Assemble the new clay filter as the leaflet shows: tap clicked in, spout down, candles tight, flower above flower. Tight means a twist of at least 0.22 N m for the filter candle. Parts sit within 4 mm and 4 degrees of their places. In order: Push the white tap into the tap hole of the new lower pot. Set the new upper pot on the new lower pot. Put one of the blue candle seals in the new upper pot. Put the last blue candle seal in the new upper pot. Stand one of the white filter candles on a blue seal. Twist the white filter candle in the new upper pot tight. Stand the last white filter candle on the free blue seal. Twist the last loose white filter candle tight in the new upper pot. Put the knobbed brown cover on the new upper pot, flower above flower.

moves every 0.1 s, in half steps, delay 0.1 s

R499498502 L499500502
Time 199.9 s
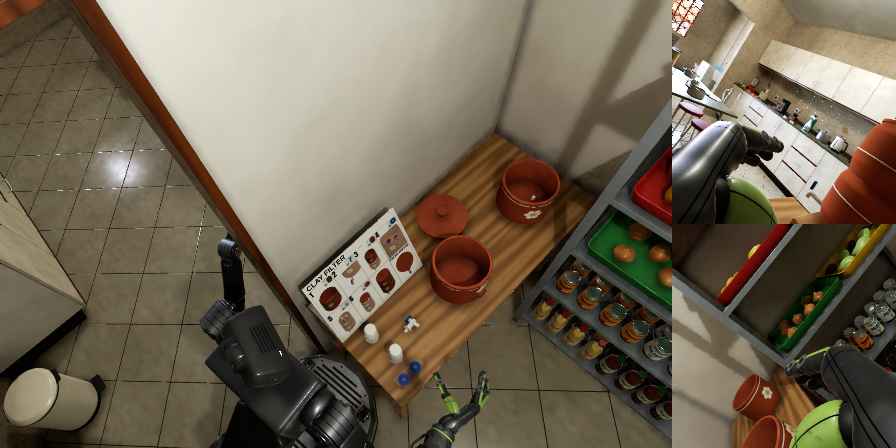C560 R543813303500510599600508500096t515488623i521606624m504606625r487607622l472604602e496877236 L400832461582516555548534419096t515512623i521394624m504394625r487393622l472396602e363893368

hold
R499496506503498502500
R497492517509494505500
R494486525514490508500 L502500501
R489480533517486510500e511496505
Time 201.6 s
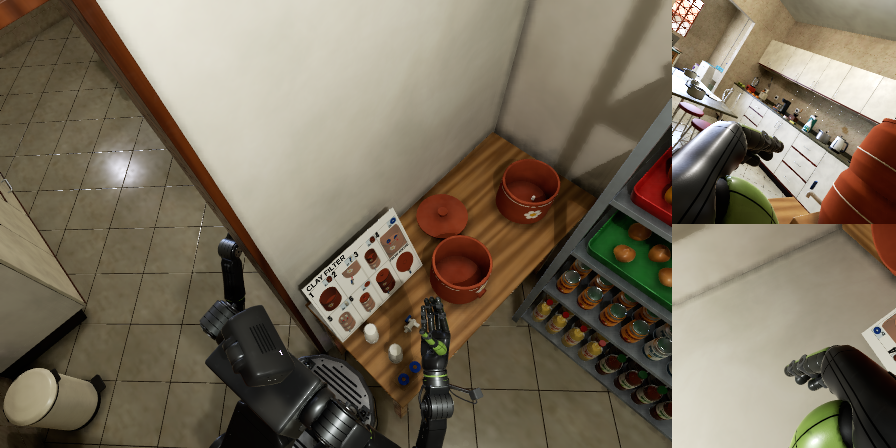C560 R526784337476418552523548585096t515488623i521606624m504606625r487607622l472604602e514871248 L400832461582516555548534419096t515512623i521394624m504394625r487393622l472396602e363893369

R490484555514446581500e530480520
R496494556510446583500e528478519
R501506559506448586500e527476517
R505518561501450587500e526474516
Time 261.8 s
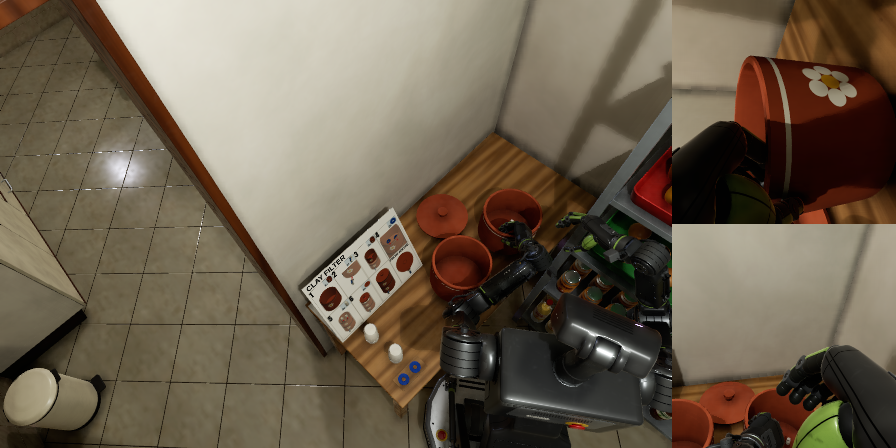C560 R626807394446582517489473596052t515513624i521580626m504580625r487581622l473583609e684841342 L605877429445577534447500415005t517462624i522442627m504443626r487442622l472449609e555856354

Lt500504500i499495500m500495500r500496500l500495500
Lt499517500i500483498m500487500r500485500l500478500
Lt499523500i499473497m500484499r500483500l499477501
Lt499518500i499477496m500486500r500487500l500478500
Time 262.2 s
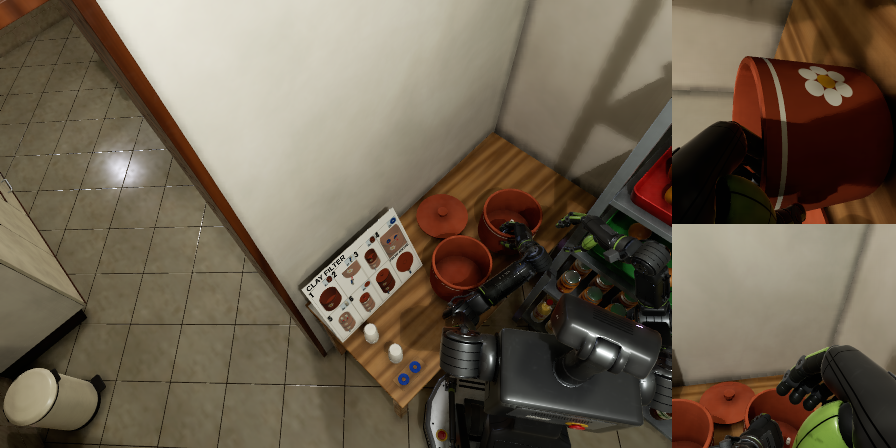C560 R626807394446582517489473596052t515513624i521580626m504580625r487581622l473583609e684841342 L605878428446577534446499416033t516476624i521426626m504431625r487429622l471430610e555856353

Li500492499m500490500r500491500l501488499
Lt499503500i501504501
hold
Li500504501
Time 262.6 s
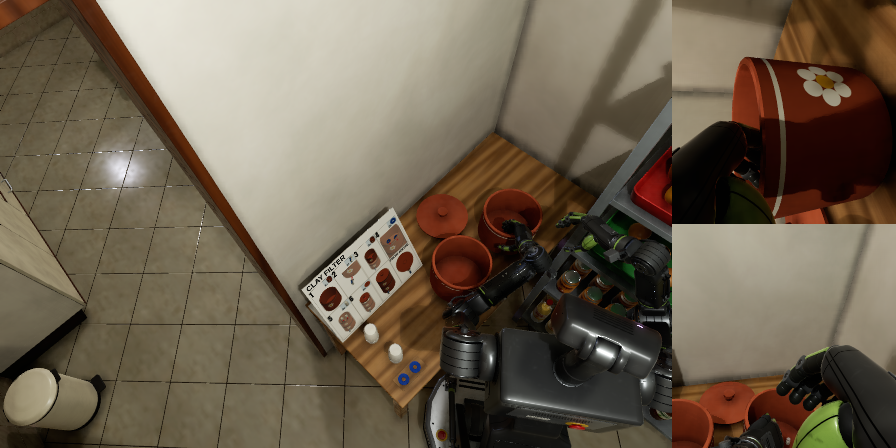C560 R626806394446582517489473596052t515513624i521580626m504580625r487581622l473583609e684841342 L606878428445576534446499416051t515486624i521419625m504421625r487420622l472418609e555856353

L499494498
L502482496
L506464494
L509446492e509484520
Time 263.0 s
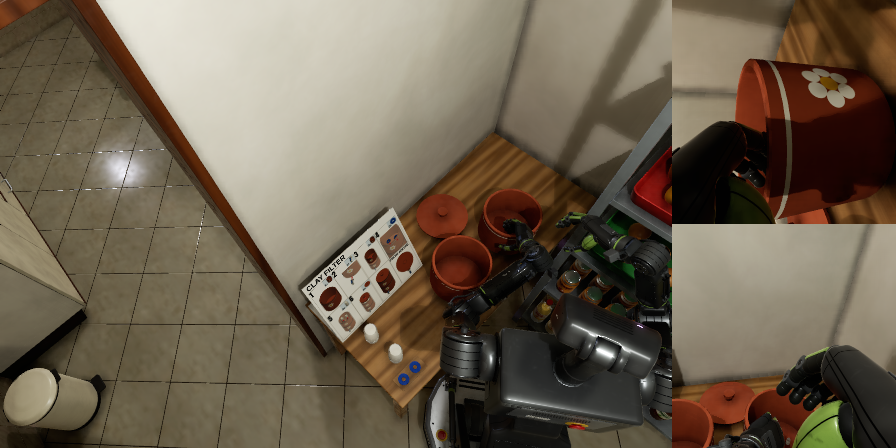C560 R626807394446582517489473596052t515513624i521580626m504580625r487581622l473583609e684841342 L606874428446577534446499416050t515486624i521420625m504421625r487420622l472418609e556855354

L511436491e504474535
L509442492e506476531
L505458493e510484517
L503476494
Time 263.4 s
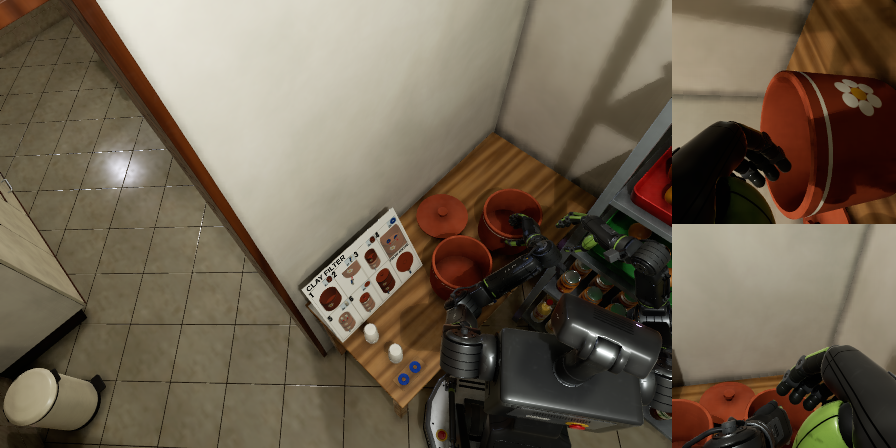C560 R626807394446582517489473596052t515513624i521580626m504580625r487581622l473583609e684841342 L609863426446576535446499416050t515486624i521420625m504421625r487420622l472418609e557851360

L501490497
hold
L497498499
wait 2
L494500497499508498500t500501500i500499500m500499500r500499500l500499500
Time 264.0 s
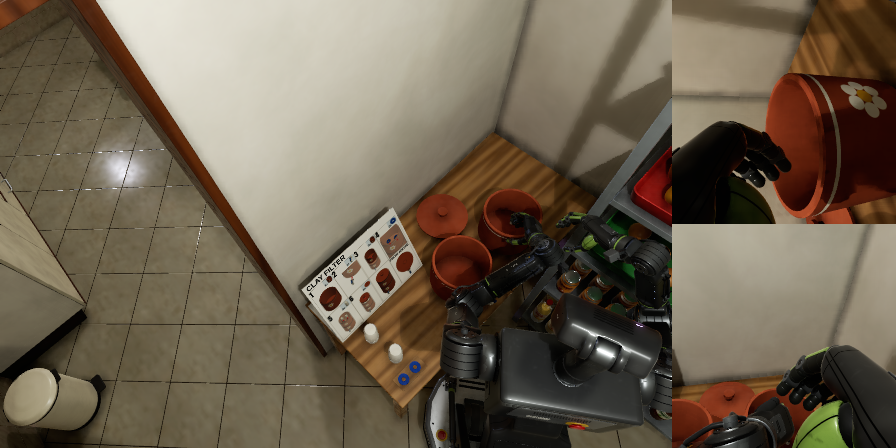C560 R626807394446582517489473596052t515513624i521580626m504580625r487581622l473583609e684841341 L609862426446576534446499416050t515486624i521420625m504421625r487420622l472418609e558851360

L486502496499518498500
L474508499498526497500
L467516503496530493500
L457532517495520487500e422508496
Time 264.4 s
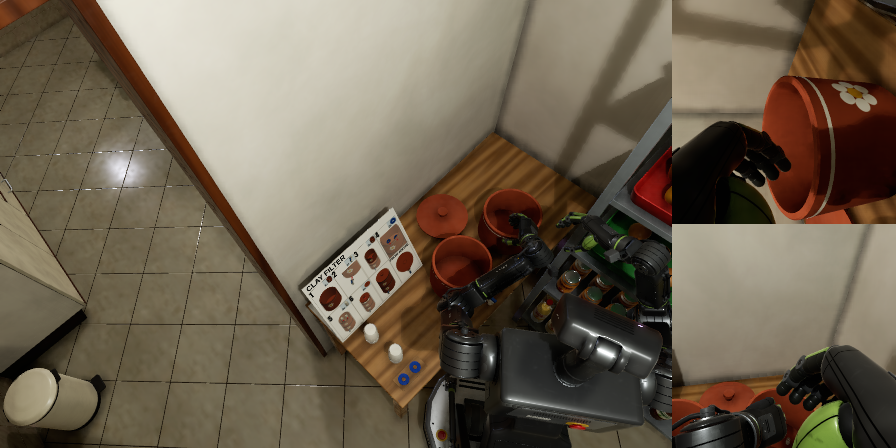C560 R627806394446582517489473596052t515513624i521580626m504580625r487581622l473583609e684841341 L605864427455579542432500427052t515487624i521420625m504420625r487419622l472417609e547853359

L450542533494510481500e427502497
L454532540496512484500
L463510540497518490500
L474490531500526496500
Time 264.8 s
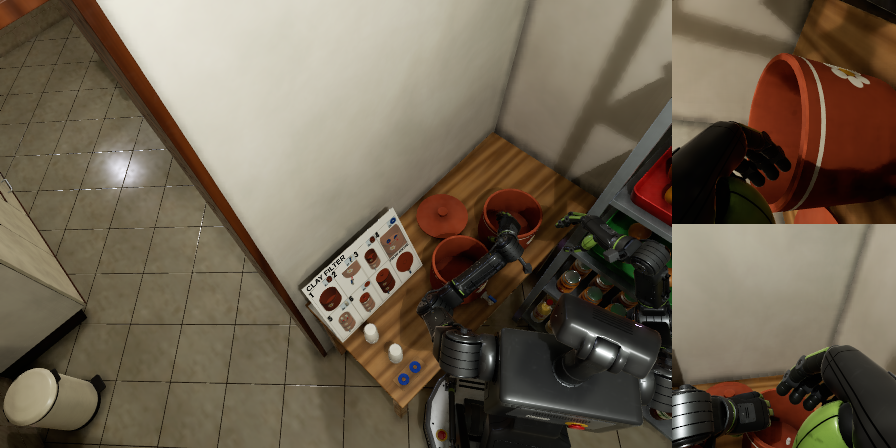C560 R626806394446582517489473596052t515513624i521580626m504580625r487581622l473583609e684841342 L597871434466584543426504433052t515487624i521420625m504420625r487419622l472417609e536853358

L483480519501534502500
L486474512502536503500
L488472511502534503500
L490472510503534505500
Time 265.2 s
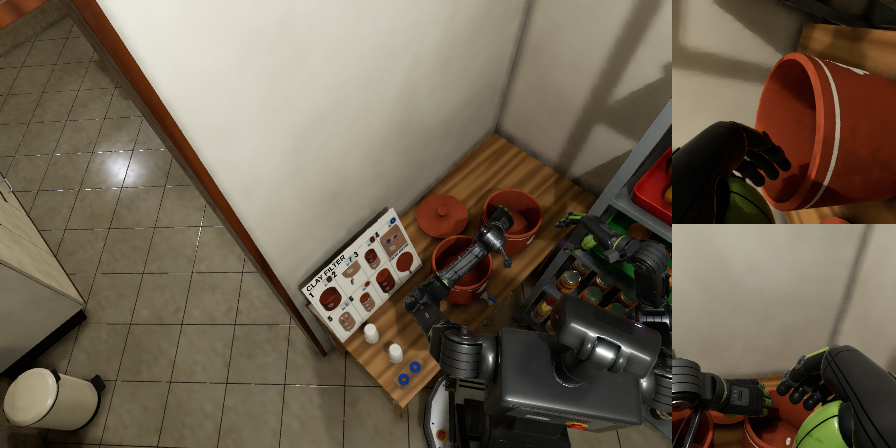C560 R626806394446582517489473596052t515513624i521580626m504580625r487581622l473583609e684841342 L594867439477584550412504454052t515487624i521420625m504420625r487419622l472417609e526849362

L492474509503534505500
L494478506500528504500
R499502498 L495482503500522504500
R500526500494506501500 L498488501
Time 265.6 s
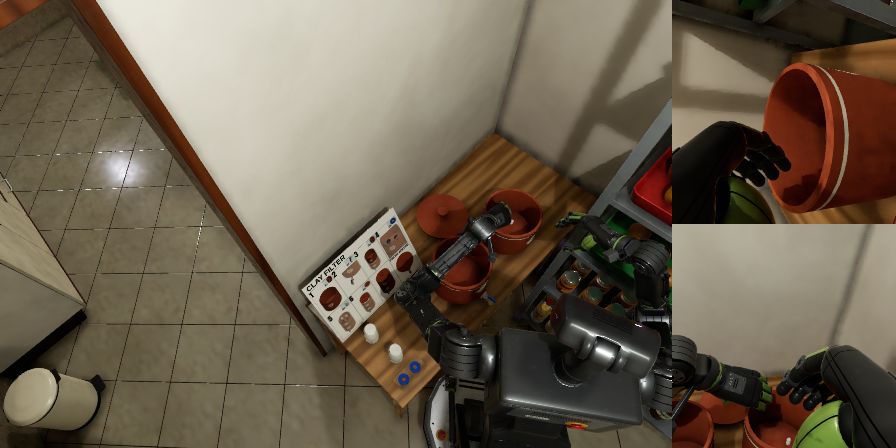C560 R626807394446582517489473596052t515513624i521580626m504580625r487581622l473583609e684841341 L592861442487582556403500477052t515487624i521420625m504420625r487419622l472417609e518841367

R498554501487512505500
R498582504480516509500 L501498497500500500500
R496598509478520510500
R494600515478526510500
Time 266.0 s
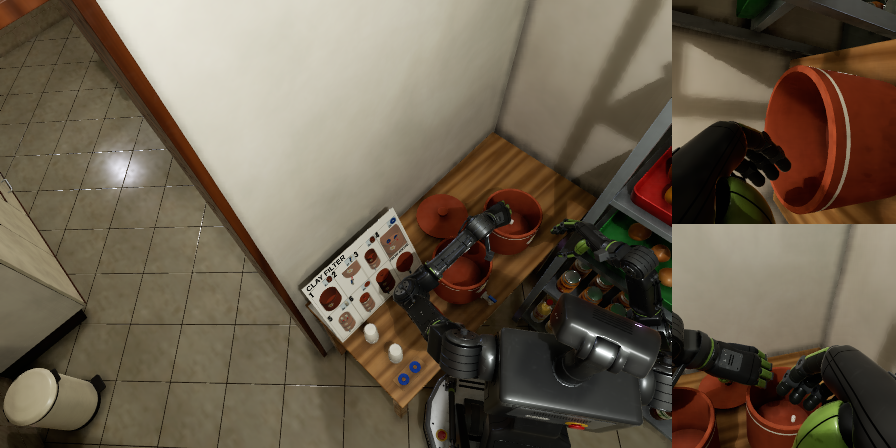C560 R626824396443581512502486599052t515513624i521580626m504580625r487581622l473583609e682850331 L592861442487582556402500478052t515487624i521420625m504420625r487419622l472417609e518841367

R492594518480530509500
R491582526484532509500
R490566531489534509500
R488546536493536508500
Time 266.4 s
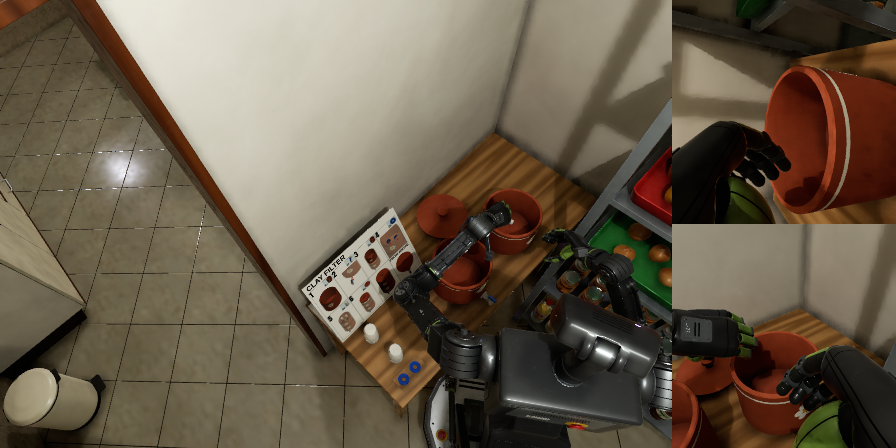C560 R624842402440578516526500597052t515513624i521580626m504580625r487581622l473583609e675858323 L592861442487582556402500478052t515487624i521420625m504420625r487419622l472417609e518841367

R488530544498538505500e477504508
R486514549502538503500e496490525
R487502551506538503500e498482538
R486494552508538502500e495478544
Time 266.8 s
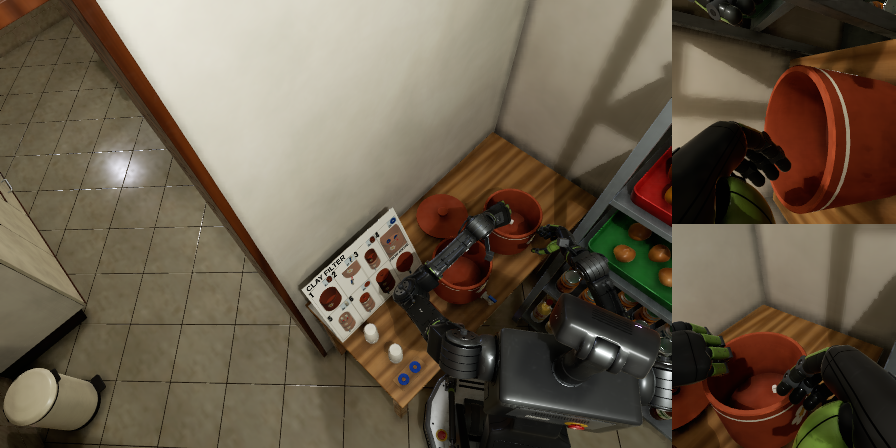C560 R621846413444576534552500585052t515513624i521580626m504580625r487581622l473583609e672857327 L592861442487582556402500478052t515487624i521420625m504420625r487419622l472417609e518841367

R491492553507536501500e494472550
R497494555506536499500e493468552
R502500556504538500500e491466553
R511508556502538499500e482466549
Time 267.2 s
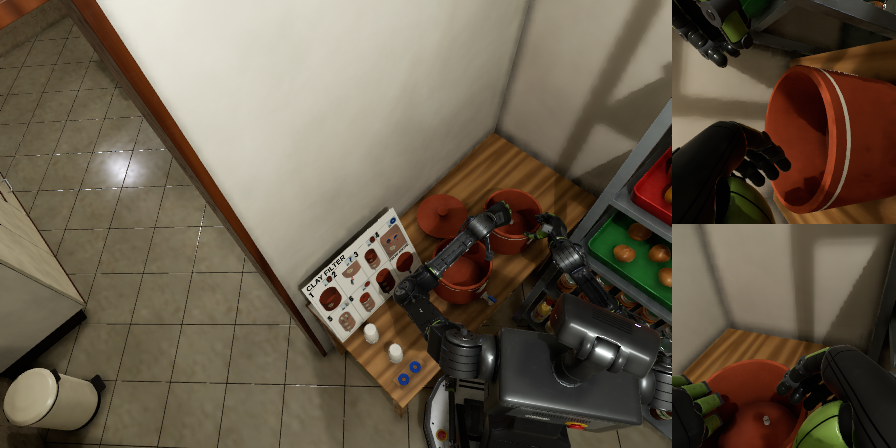C560 R620846425455574549571497570052t515513624i521580626m504580625r487581622l473583609e671853335 L592861442487582556402500478052t515487624i521420625m504420625r487419622l472417609e518841367

R520514555499538498500e470474540
R528522558496538498500e460480534
R534530561492536498500e457478534
R543536560490536499500e460472534
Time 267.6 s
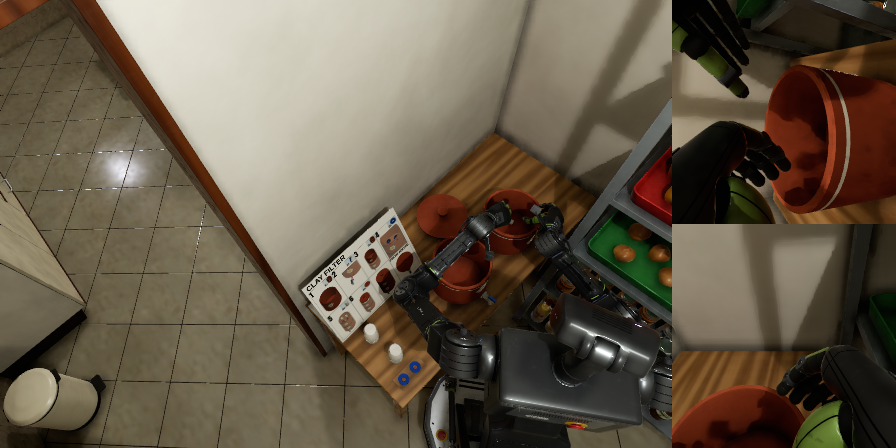C560 R627851441473577558590497544052t515513624i521580626m504580625r487581622l473583609e662845346 L592861442487582556402500478052t515487624i521420625m504420625r487419622l472417609e518841367

R549542558488536500500e464470534
R545540548488530500500e474466535
R538530534490522499500e490464531
R522514515e499474519
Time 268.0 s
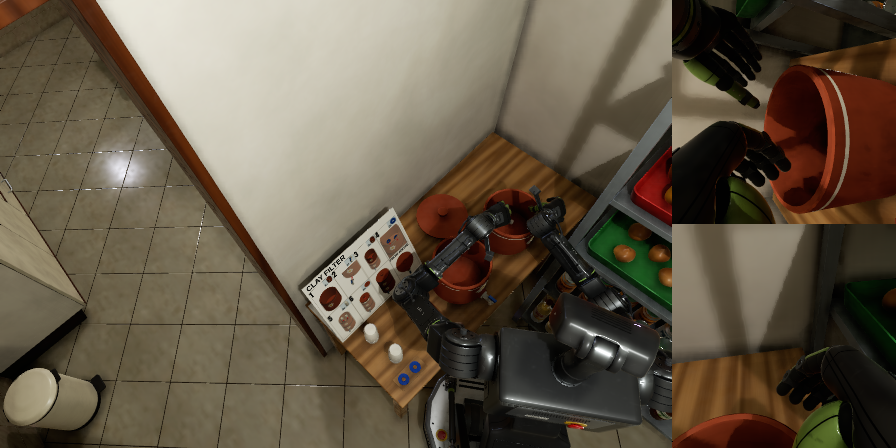C560 R637860452487582556597500523052t515513624i521580626m504580625r487581622l473583609e657838354 L592861442487582556402500478052t515487624i521420625m504420625r487419622l472417609e518841367

R510504501
hold
hold
hold
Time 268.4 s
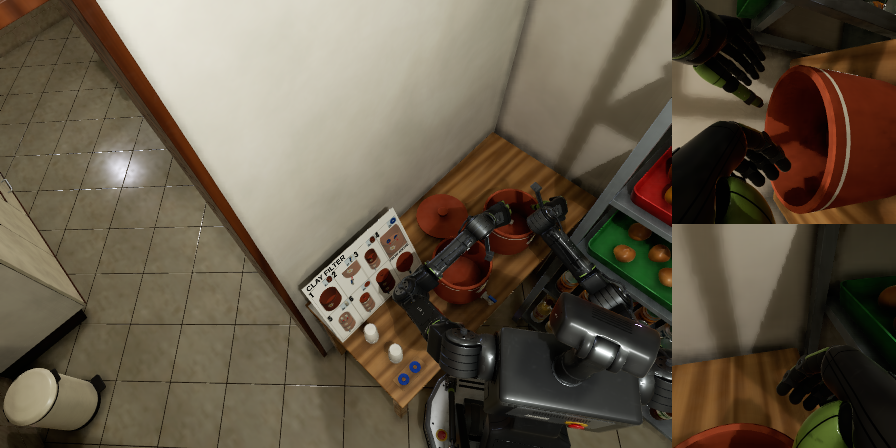C560 R638861452488582556598500522052t515513624i521580626m504580625r487581622l473583609e658837354 L592861442487582556402500478052t515487624i521420625m504420625r487419622l472417609e518841367

R501496497500502500500
hold
L503498498
hold
hold
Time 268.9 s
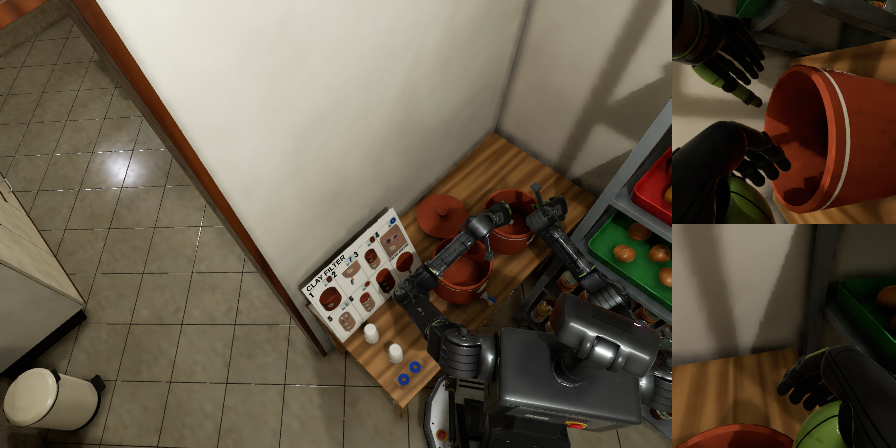C560 R638861452488582556598500521052t515513624i521580626m504580625r487581622l473583609e657837354 L592861442487582556402500478052t515487624i521420625m504420625r487419622l472417609e518841367

hold
R501512502 L500510500
R501526506 L498524505
R499538507500498500500e499498503 L498538508
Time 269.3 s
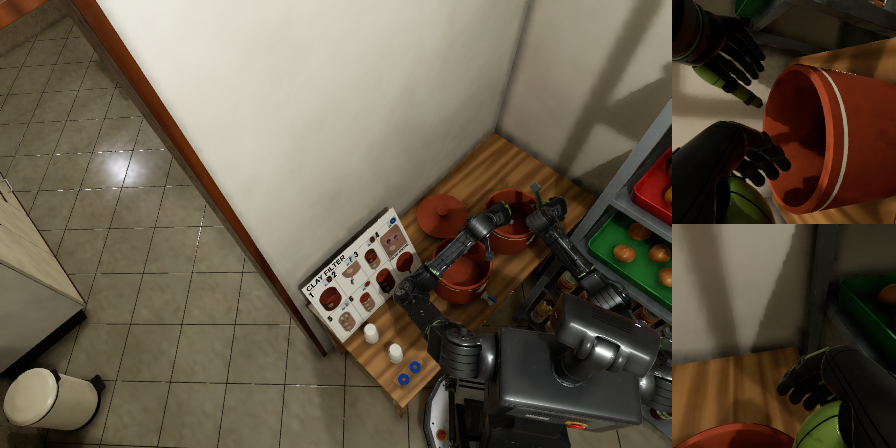C560 R638864453488582556598500521052t515513624i521580626m504580625r487581622l473583609e656837354 L592864442487582556402500478052t515487624i521420625m504420625r487419622l472417609e518842366

R499544507501498502500e503494505 L497544511
R501544506e498494505 L498546508
R500540504e496494505 L498540505502502499500
R501534502e494494506 L501532502
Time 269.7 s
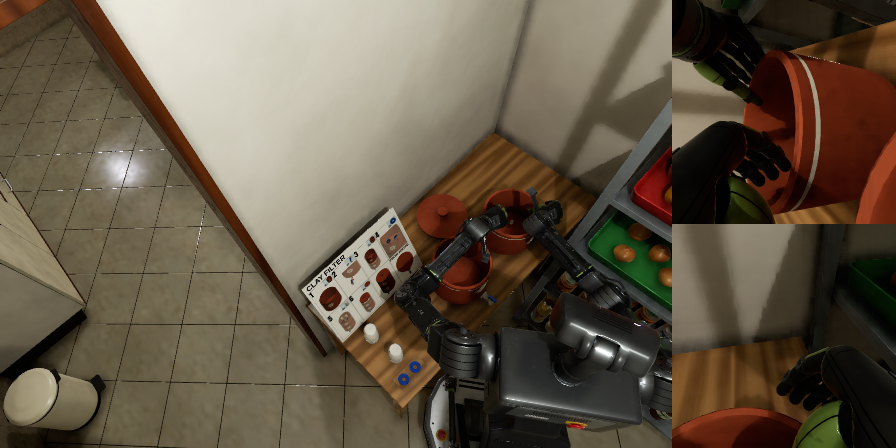C560 R638873455487582556598500522052t515513624i521580626m504580625r487581622l473583609e657837355 L592873445487582556402500478052t515487624i521420625m504420625r487419622l472417609e519843365

R500522500e496492505 L500522500
R499510498e496494505 L502510499
L502502499
hold
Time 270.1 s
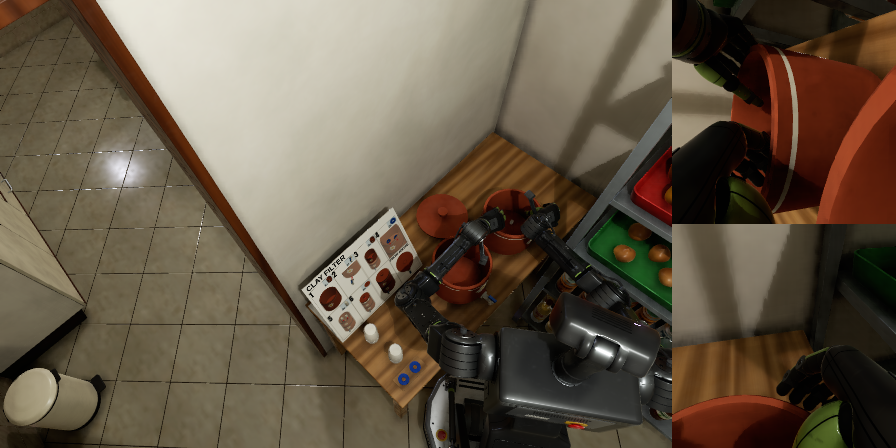C560 R638878456487582556598500522052t515513624i521580626m504580625r487581622l473583609e656836355 L592878445488582556402500479052t515487624i521420625m504420625r487419622l472417609e520845363

Rt500505501i500495500m500495500r501495500l500495500 Lt500495500i500505500m500505500r500505500l500505500
hold
Rt500505500i500495500m500495500r500495500l500495500 Lt500495500i500505500m500505500r500505500l500505500
Rt500505500i500494500m500495500r500495500l500495500 Lt500496500i500505500m500505500r500506500l500505500
Rt500504500i500494500m500495500r500494500l500495500 Lt500496500i500505500m500505500r500506500l500505500
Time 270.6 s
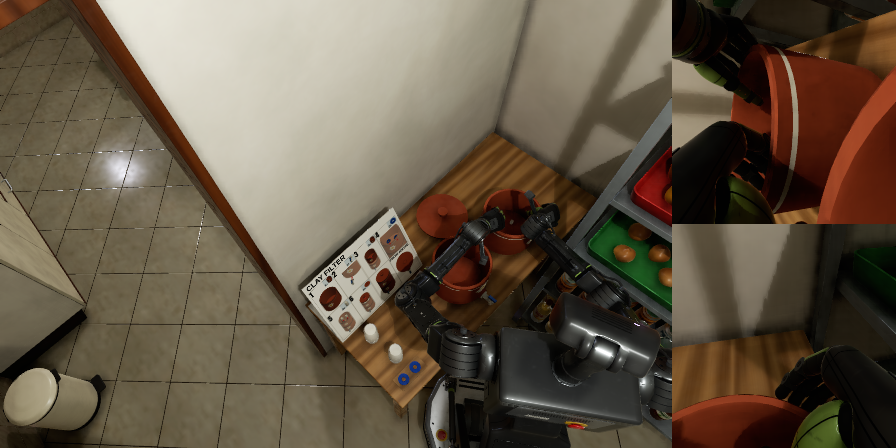C560 R638878456487582556598500522042t515518625i521575626m504575625r488576622l473578609e656836355 L592878445488582556402500479042t515482624i521425625m504425625r487424622l472423609e520845364

Rt500504500i500494500m500495500r500494500l500495500 Li500505500m500505500r500506500l500505500
Rt500504500i500494500m500495500r500494500l500495500 Lt500496500i500505500m500505500r500506500l500505500
Rt500505500i500494500m500495500r500494500l500495500 Lt500496500i500505500m500505500r500506500l500505500
Rt500505500i500494500m500495500r500494500l500495500 L501498497t500496500i500505500m500505500r500506500l500505500
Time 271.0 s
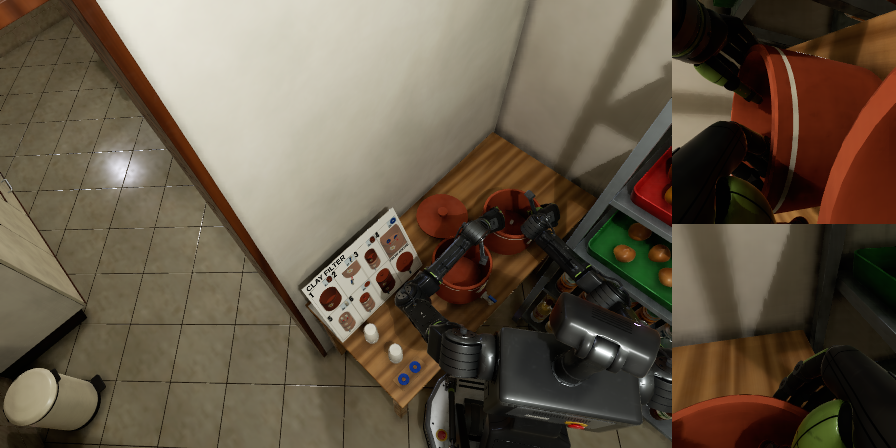C560 R638878456487582556598500522030t515523625i521567626m504569625r488568622l473571609e656836355 L592878445488582556402500479032t515478624i521431625m504431625r487432622l472429609e520845364

Rt500505500i500494500m500495500r500494500l500495500 Lt500496500i500505500m500505500r500506500l500505500
Rt500505500i500494500m500495500r500494500l500495500 Lt500496500i500505500m500505500r500506500l501505500
Rt499505500i500494500m500495500r500494500l500495500 Lt500496500i500505500m500505500r500506500l501505500
Rt499505500i500494500m500495500r500494500l500495500 Lt500496500i500506500m500505500r500503500l500505500
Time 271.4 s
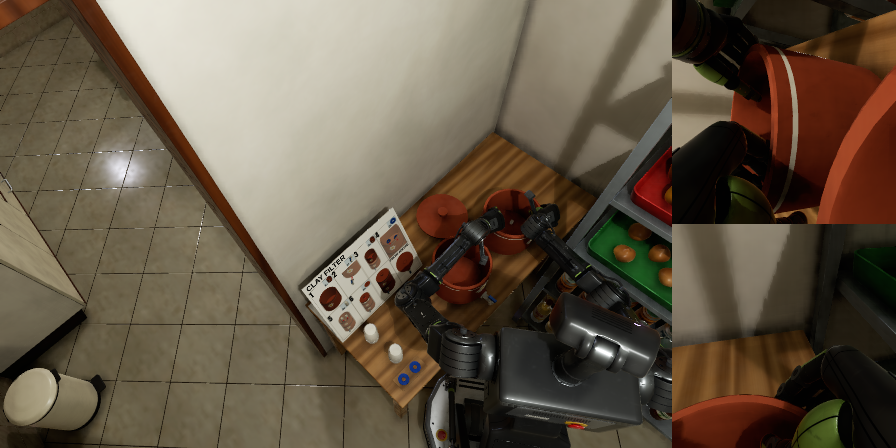C560 R638878456487582556598500522019t516528625i521561626m504563625r488562622l472566609e656836355 L592878445488582556402500479022t515474624i521436626m504437625r487438622l472435609e519845364

Rt500505500m500495500r500494500l500495500 Lt500495500i500506500m500505500r500501499l500505500
Rt500506500i500499499m500495500r500494500l500495500 Lt500495500i500506500m500505500l500505500
Rt500506500m500495500r500494499l500495500 Lt500495500i500506500m500506500l500505500
Rt500506499m500500499l500495500 Lt500495500i500501499m500500499l500505500
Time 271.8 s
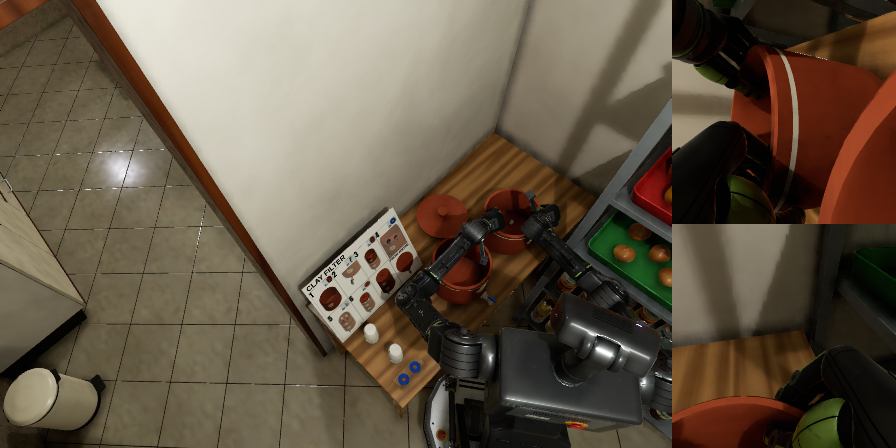C560 R638878456487582556598500522007t515535625i521557626m504557626r487554622l472559609e657836355 L592878445488582556402500479010t515468624i521443626m504443626r487440622l472442609e520845364

Rt500502499i500498499m500498499r500498499l500495500 Lt500495500i500500499l500505500
R499498498t501514495i499492498m501495498r501497499 Lt500499500i500504499m500503499l500506500
Rt503525489i499486495m501491496r501495498 Lt501488496i499512497m500508498r501502500
Rt505534483i499482492m501489495r501494497 Lt502476489i499519493m501512496r501503499
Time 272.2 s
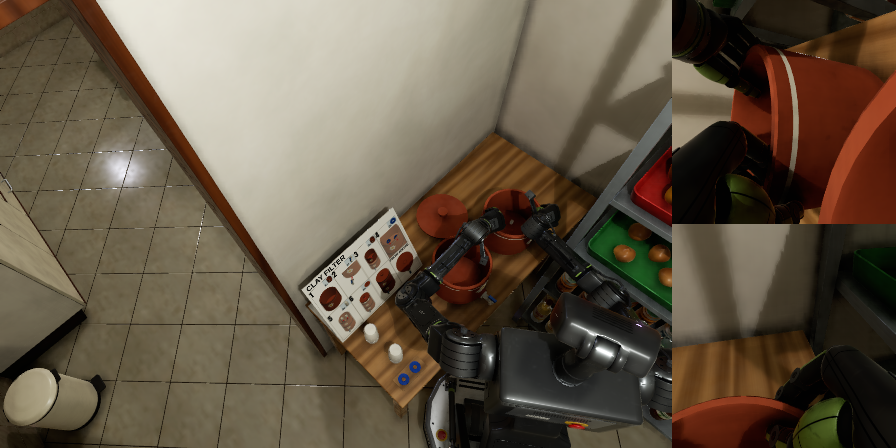C560 R638878456487582556598500522004t515537624i521556625m504557626r487554622l472553609e657836355 L592878445488582556402500479007t515465625i521443626m504443626r487440621l472448609e520845364

Rr501494497 Lt504468484i498523490m501513494r501504498
Ri498483492m500489495 Lr500504498
Lt503468484i497522490r500503499l500501500
hold
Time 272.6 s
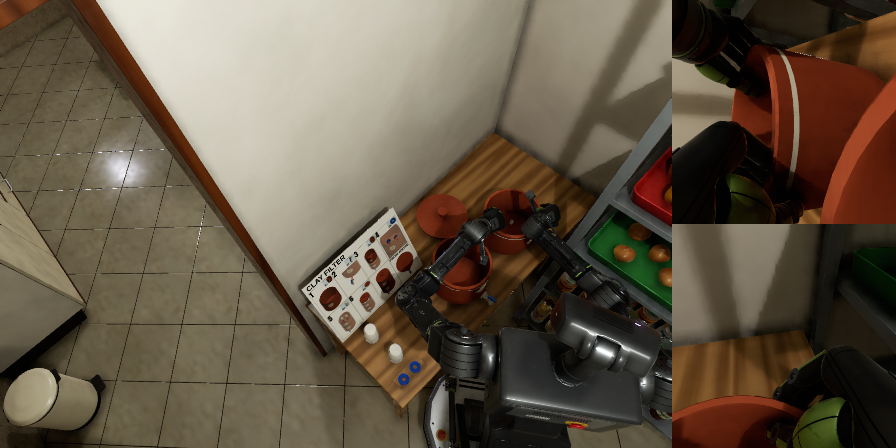C560 R638878456487582556598500522002t515538624i522555625m504556625r488553622l472553609e657836355 L592878445488582557402500479003t516463624i523445626m504444626r488442621l472450609e520845364

hold
R498488497 L498488497
R498476497 L498476497
R498456497 L498458497
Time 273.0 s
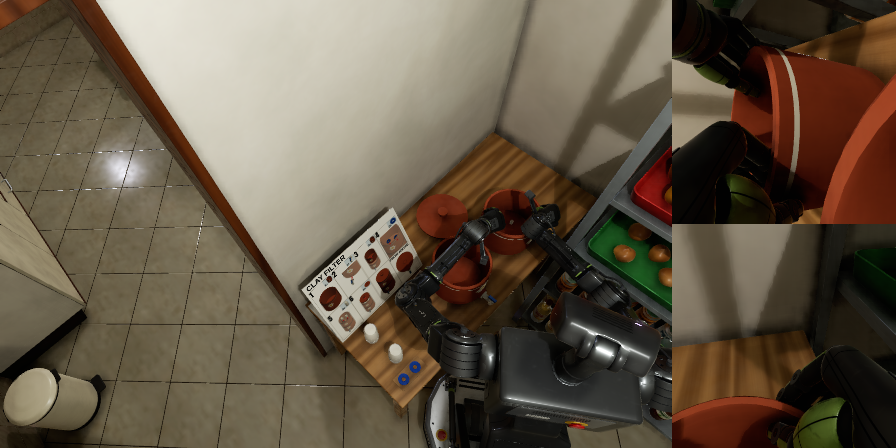C560 R637877456487582555597500522003t514538624i520555625m503556626r488553622l472553609e657836355 L591877445487582556402499479003t516463624i522445626m504444626r488442621l472451609e519844364

R500436496 L498436497
R497416490 L496416489
R495402482 L495402482
R493396483 L491396484
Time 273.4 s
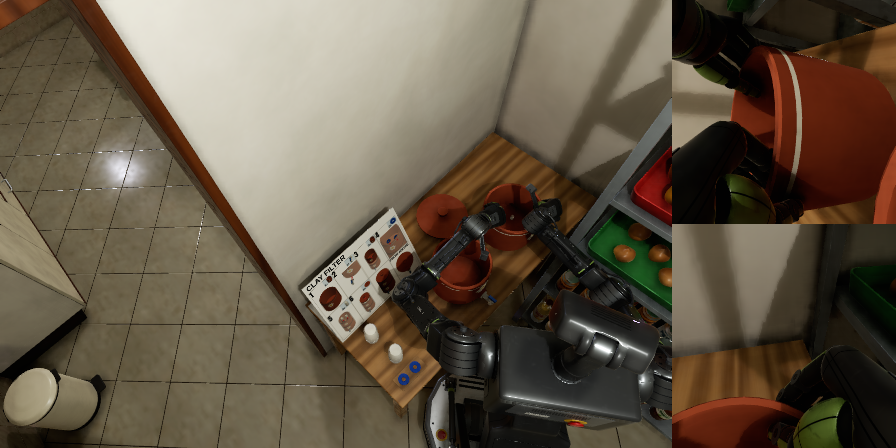C560 R636863455487582556597500522003t514538624i520555625m503556626r488553622l472553609e659834357 L590863444488582556402500479003t516463624i522445626m504444626r488442621l472451609e516840367

R491400484e503466521 L488400484
R488404484e499464523 L486404483500498500500
R486404483e496464521 L485404481
R483406478e490466519 L482408476
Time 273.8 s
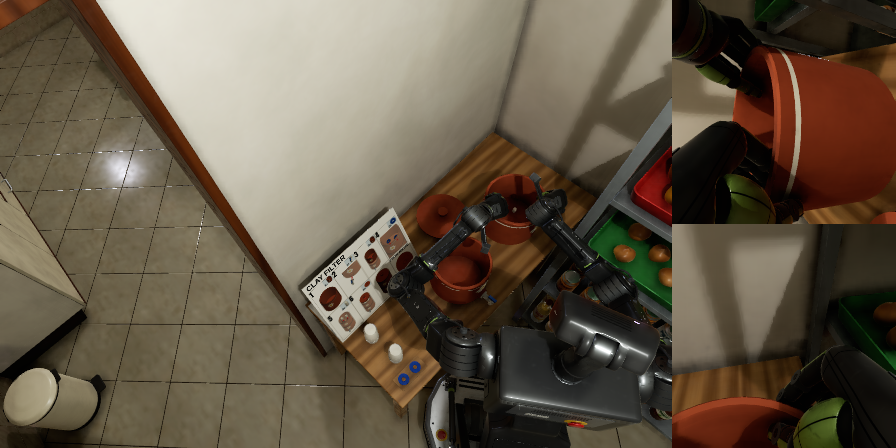C560 R633844452487582556598500522003t514538624i520555625m503556626r488553622l472553609e660828360 L587843441488582556402500479003t516463624i522445626m504444626r488442621l472451609e514833371

R480408472e489464520 L478410473
R482422473e495462519 L480426472
R485440478e501462518 L483442478
R495464487e502472512 L492466486
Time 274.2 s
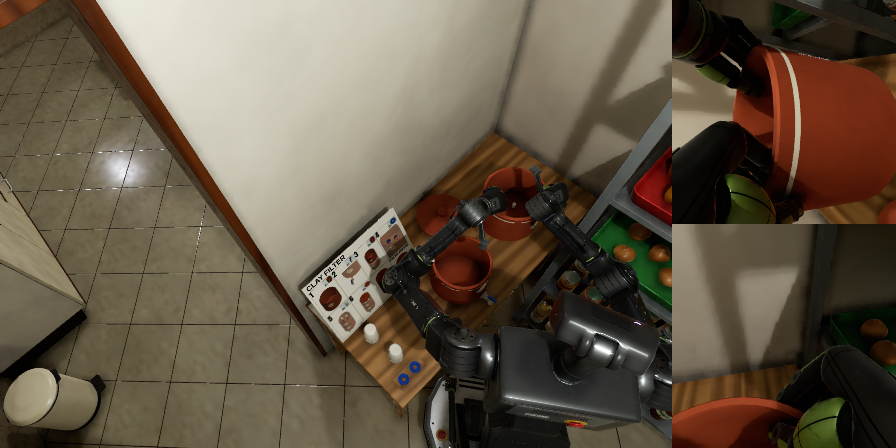C560 R628829447487582556597500522003t514538624i520555625m503556626r488553622l472553609e659821364 L582829437488582556402500479003t516463624i522445626m504444626r488441621l472451609e511827374

hold
hold
hold
Li497523489m501513494
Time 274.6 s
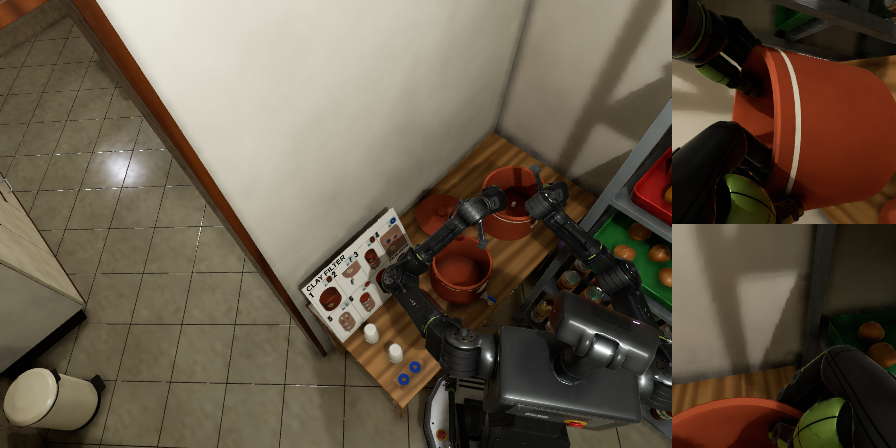C560 R628828448487582556597500522003t514538624i520555625m503556626r488553622l472553609e659820364 L582828437488582556402500479003t516463624i522445626m504444626r488442621l472451609e511827374

B492499502
B478496506
Rt507533483r500496498 B463493510
R503480477 B452491512
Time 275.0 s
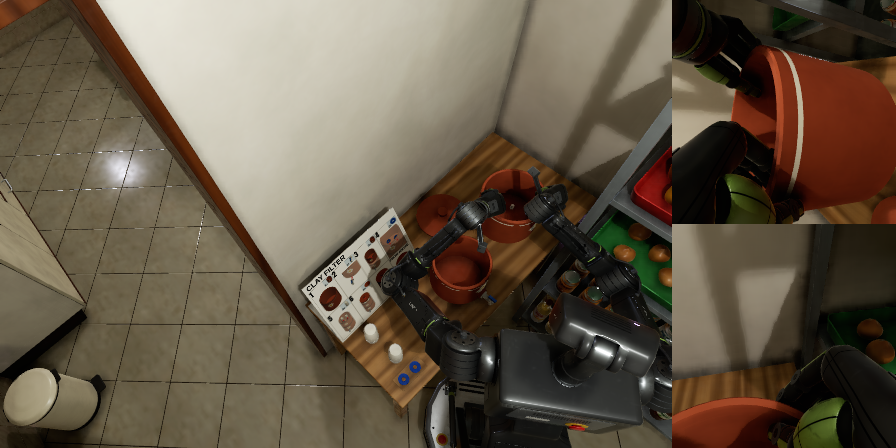C560 R626829441486582555597500524003t514538624i520555625m503556626r487553622l472553609e659820357 L580829430487582556403500477003t517463624i522445626m505445626r488442621l472451609e509827363

B446490514
B446490514
B451491513
B460493510
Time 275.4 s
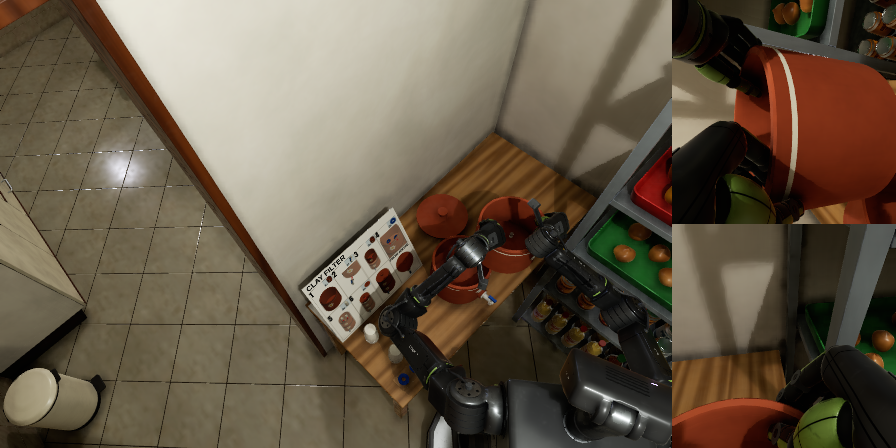C560 R620827415484582556596500528003t514538624i520555625m503556626r487553621l472553609e656820336 L574827402485581556404500473003t517463624i522445626m505445627r488442621l472451609e507827337

B473496507
B488499503
Lt501469484 B495507503
B492519508
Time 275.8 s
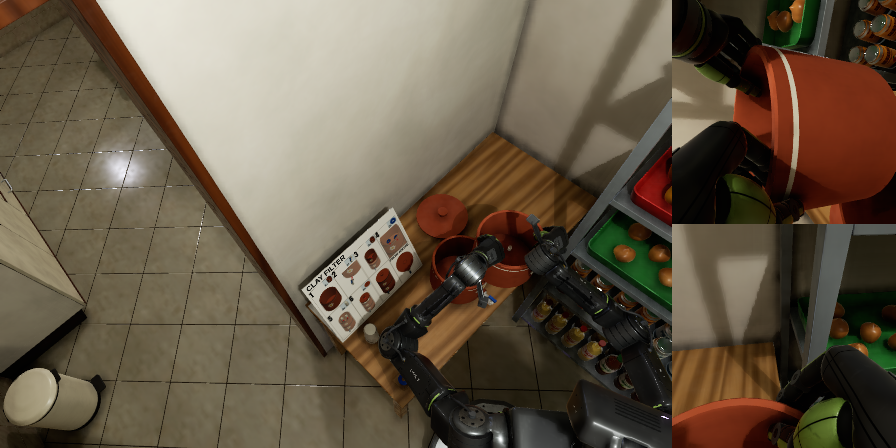C560 R618828409483582555596500529003t514538624i520555625m503556626r487553621l472553609e654819329 L572828395484582555404500472003t517463624i522445626m505445627r488442621l472451609e506827328

B485532513
B480541517
B478544518
B480540516
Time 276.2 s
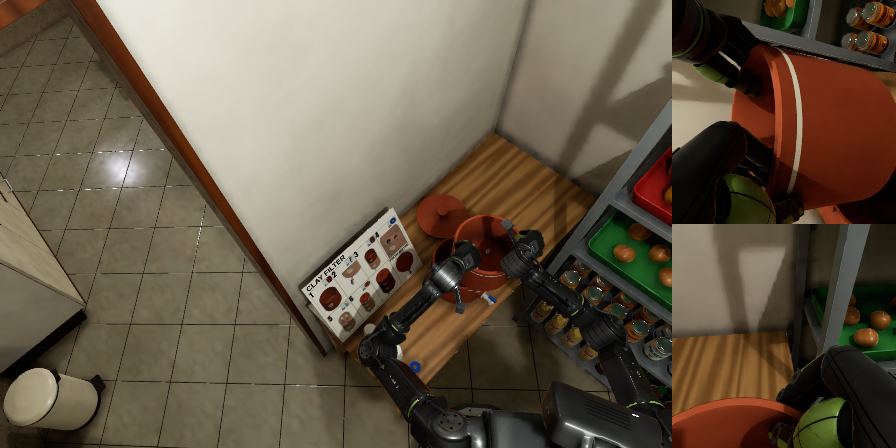C560 R591828404481582554594500534003t514538624i520555625m503556626r487553621l472553609e633820326 L547828388481582555406500467003t517463624i522446626m505445626r488442621l472451609e483827317

B486529511
L519494505 B493514505
hold
hold
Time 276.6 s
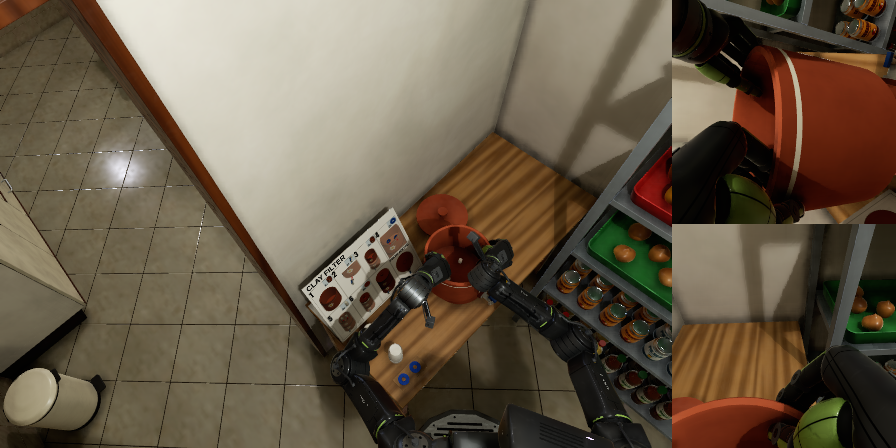C560 R579828401480582554593500536003t514538624i520555625m503556626r487553621l472553609e624820323 L535828384480582554406500465003t517464624i522446626m505445626r488442621l472451609e475827313

hold
hold
hold
hold
